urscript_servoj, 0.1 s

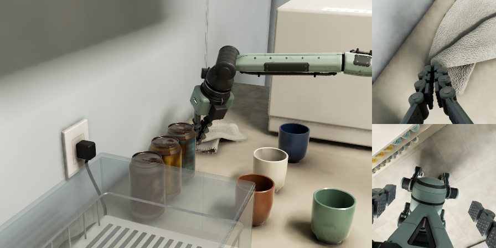R joints 143 17 -98 87 140 -100 71, 407 15 223, 0 0 -100, 0 -100 0, 116. L joints 117 19 120 43 66 66 -56, 702 626 37, 47 7 -88, 5 -100 -5, 2. Torso joints 215. Camera -254 1060 491, 85 -36 -37, -39 -92 1
servoj([2.4872, 0.2886, -1.7137, 1.5157, 2.4407, -1.7490, 1.2425]) # right
rq_move(0) # right
servoj([2.0433, 0.3318, 2.0861, 0.7492, 1.1548, 1.1604, -0.9807]) # left
rq_move(250) # left
set_torso([0.215])

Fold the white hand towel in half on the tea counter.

servoj([2.0482, 0.3293, 2.0842, 0.7541, 1.1536, 1.1622, -0.9822]) # left
rq_move(190) # left
